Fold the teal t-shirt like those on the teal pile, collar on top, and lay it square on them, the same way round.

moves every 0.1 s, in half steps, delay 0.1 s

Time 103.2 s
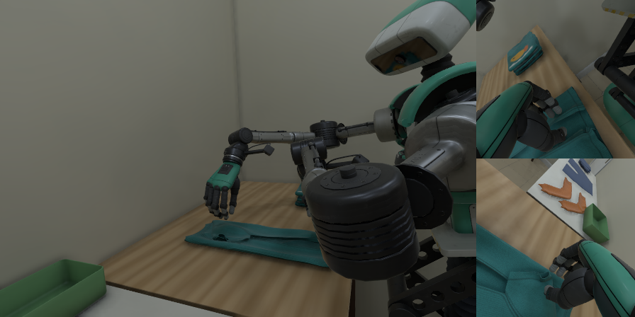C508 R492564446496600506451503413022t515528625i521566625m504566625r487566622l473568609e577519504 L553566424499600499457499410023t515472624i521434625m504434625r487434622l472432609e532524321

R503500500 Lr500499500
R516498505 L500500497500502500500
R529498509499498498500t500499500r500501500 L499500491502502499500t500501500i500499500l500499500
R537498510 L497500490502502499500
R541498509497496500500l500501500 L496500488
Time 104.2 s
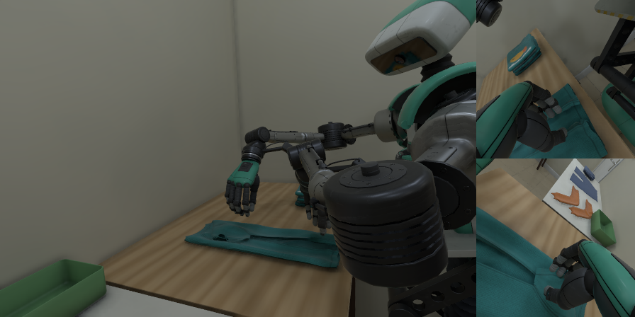C508 R510563450498600502455500411024t515527625i521567625m504567625r487567622l473569609e590521518 L552567419501600502454502411025t515473624i521433625m504433625r487432622l472430609e537522314

R566498509496494498500i500501500m500501500e547500535 L495504484502502499500t500501500i500499500m500499500r500499500l500499500
R571498505495494496500t500499500 L494506482502502499500
R574496503495494496500i500501500r500501500l500501500 L496506481502504499500i500499500l500499500
R576498499496494498500 L495508484502504499500
R576502496497494500500t500499500i500501500m500501500 L495510484502504499500t500501500i500499500m500499500r500499500l500499500
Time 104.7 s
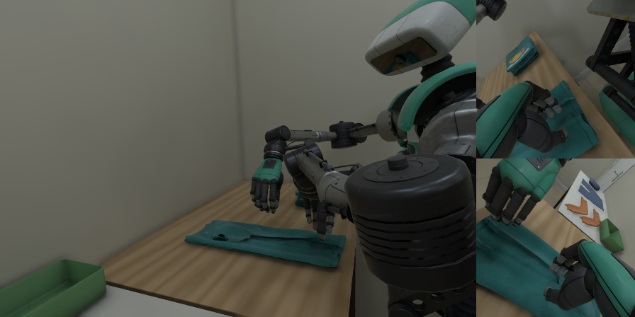C508 R529563451499600498460497409026t515526625i521568625m504568625r487568622l473570609e604522526 L550568414502600504452504413027t515474624i521432625m504432625r487431622l472429609e540520309

R577504494497494500500 L495512484502502499500
R575506490497494500500t500499500r500501500l500501500 L497512485502502499500
R569508487497494500500 L498514487502502499500
R564514483497494500500t500499500i500501500e538496512 L498514487
R559520482497494500500 L498516487502500499500
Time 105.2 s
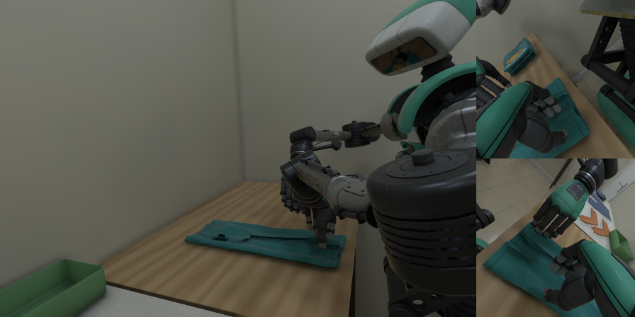C508 R549564449498600495465495407028t515525625i521569625m504569625r487569622l472571609e618522531 L549572410503600505450506414029t514475624i521431625m504431625r487431622l472429609e544519306

R554524483497494500500 L498516487
R547528483 L497516490503502500500
R541530485 L499514491
R534532485497500500500 L500514493502500499500
R529532486 L498512494
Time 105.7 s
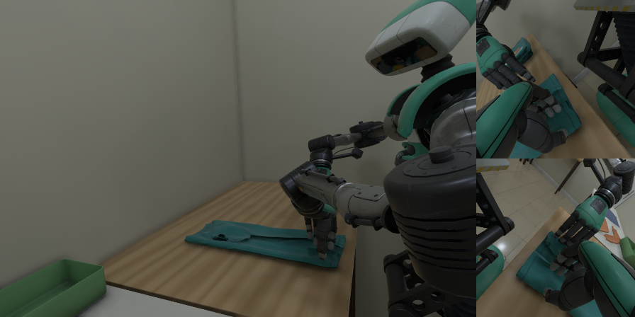C508 R562572444498600493468493406029t515525625i521569625m504569625r487570622l472571609e625524532 L549576408504600507449508414029t514475624i521431625m504431625r487431622l472429609e546518304

R525530487 L498510494
R519526491 L500510493500502500500
R511514495
hold
R500500500
